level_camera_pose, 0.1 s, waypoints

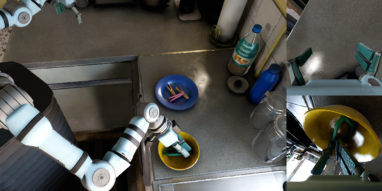R 157 844 343, 60 75 -26, -11 41 91, 7. L -349 771 998, 0 100 0, -78 0 62, 120. Camera 891, 1 82 57, 100 -1 0
R539711336560575474489541591007 L413693500500600500422500562120

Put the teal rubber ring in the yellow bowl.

R539711336561575475488540591022
